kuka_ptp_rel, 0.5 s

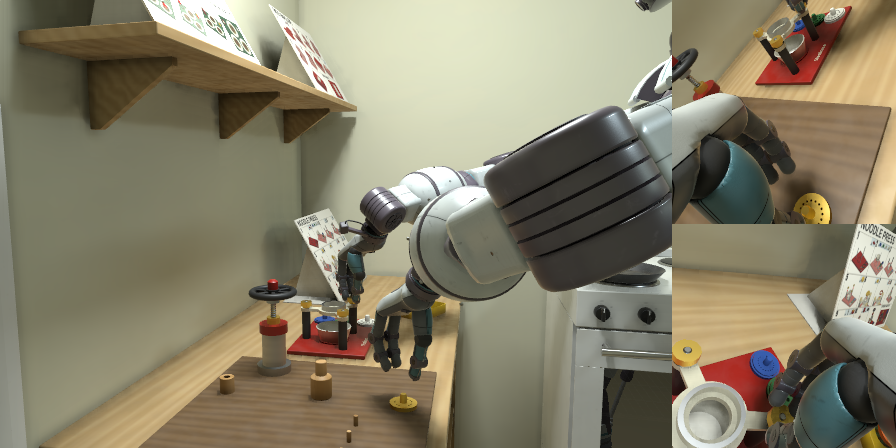R joints 87 40 -88 99 39 -92 108, 749 -197 115, 0 2 -100, 70 -71 -1, 16, tips 22 39 153, 34 76 155, 9 75 155. L joints 80 62 -94 129 34 -51 51, 528 151 87, 0 1 -100, -85 53 0, 40, tips 21 -28 153, 34 -88 154, 9 -88 154. Torso joints 525. Base. Camera 282 1089 457, 37 -92 -12, -93 -37 -1

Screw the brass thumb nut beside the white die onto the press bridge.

R: PTP_REL {A1 0.03, A2 -1.68, A3 0.32, A4 -1.75, A5 1.51, A6 -4.08, A7 5.12}
R: GRIP(1.1)
